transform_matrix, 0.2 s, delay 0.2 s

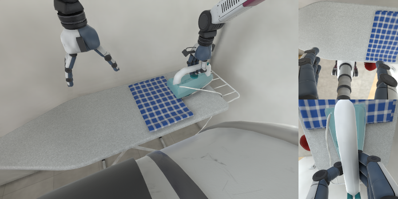R 542 -459 1012, 0 0 -100, 100 -1 0, 0, tips 0 -5 140, 23 3 144, 0 7 144, -23 7 144. L 529 -3 1152, 0 0 -100, 0 -100 0, 126, tips 0 76 145, 23 -74 147, 0 -74 147, -23 -74 147. Camera 117 -31 1434, 61 -25 -75, -38 -92 0
right matrix: 0.012 1.000 -0.005 0.542 1.000 -0.012 0.001 -0.459 0.001 -0.005 -1.000 1.012; gripper: 0.000; thumb: 0.000 -0.005 0.140; index: 0.023 0.003 0.144; middle: 0.000 0.007 0.144; ring: -0.023 0.007 0.144
left matrix: 1.000 0.000 -0.001 0.529 0.000 -1.000 0.001 -0.003 -0.001 -0.001 -1.000 1.152; gripper: 0.126; thumb: 0.000 0.076 0.145; index: 0.023 -0.074 0.147; middle: 0.000 -0.074 0.147; ring: -0.023 -0.074 0.147

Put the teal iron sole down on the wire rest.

right matrix: -0.135 0.991 0.000 0.541 0.991 0.135 -0.001 -0.476 -0.001 0.000 -1.000 1.057; thumb: 0.000 0.013 0.130; index: 0.023 -0.008 0.139; middle: 0.000 -0.005 0.139; ring: -0.023 -0.007 0.138
left matrix: 1.000 0.000 0.000 0.528 0.000 -1.000 0.000 -0.002 0.000 0.000 -1.000 1.153
